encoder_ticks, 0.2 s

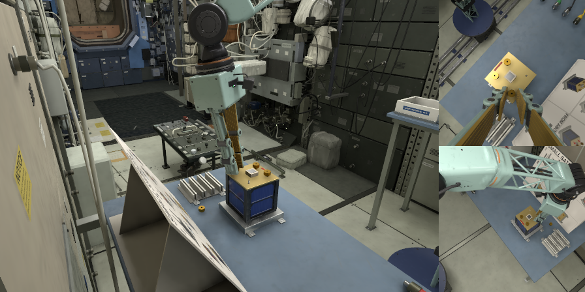R joints 21 55 67 4 68 -146, 900 -309 975, -14 13 -98, 84 54 -5, 25. Torso joints 152. Camera 1262 250 1327, -45 -79 -42, -87 50 -1
2287,2673,2809,2096,2824,392,25,152

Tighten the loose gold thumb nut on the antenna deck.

2287,2672,2810,2097,2823,395,25,152
